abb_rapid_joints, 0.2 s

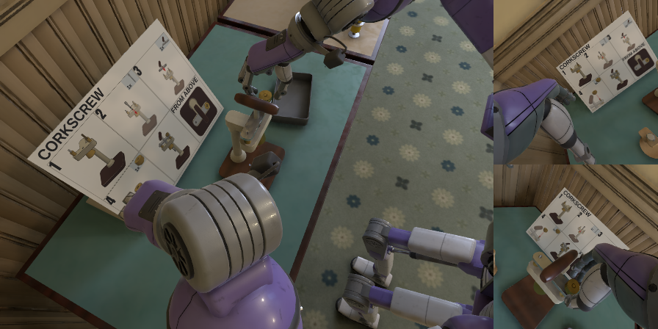R joints 142 37 -89 107 -102 73 -127, 552 -42 243, 1 0 -100, 93 36 1, 33, tips 15 23 124, 24 71 126, 6 71 125, -10 41 63. L joints 104 48 -23 109 60 -115 33, 530 275 297, 0 0 -100, -100 0 0, 96, tips 15 12 123, 21 -106 124, 4 -106 125, -13 -107 122. Torso joints 306. Camera 375 329 702, 25 -40 -88, -87 -48 -3
T_ROB_R: MoveAbsJ [142.1,36.6,-89.0,106.8,-102.0,73.2,-127.2], vmax, fine, tool0;
T_ROB_R: g_MoveTo 33.3;
T_ROB_R: Set_thumb [15.3,22.7,124.3];
T_ROB_R: Set_index [24.3,70.6,125.5];
T_ROB_R: Set_middle [6.4,71.4,125.3];
T_ROB_R: Set_ring [-9.8,40.6,63.1];
T_ROB_L: MoveAbsJ [104.3,47.6,-23.5,109.0,60.1,-115.1,33.1], vmax, fine, tool0;
T_ROB_L: g_MoveTo 96.0;
T_ROB_L: Set_thumb [15.0,12.0,123.1];
T_ROB_L: Set_index [21.1,-105.7,124.2];
T_ROB_L: Set_middle [3.9,-106.2,125.3];
T_ROB_L: Set_ring [-12.6,-106.9,121.5];
Set_torso [305.7];

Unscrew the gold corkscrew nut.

T_ROB_R: MoveAbsJ [143.7,33.2,-90.7,107.2,-105.5,80.1,-111.9], vmax, fine, tool0;
T_ROB_R: g_MoveTo 33.7;
T_ROB_R: Set_thumb [15.4,22.4,124.3];
T_ROB_R: Set_index [24.2,70.7,125.5];
T_ROB_R: Set_middle [6.3,71.4,124.8];
T_ROB_R: Set_ring [-9.8,40.2,64.8];
T_ROB_L: MoveAbsJ [104.2,47.7,-23.4,109.0,60.1,-115.0,33.1], vmax, fine, tool0;
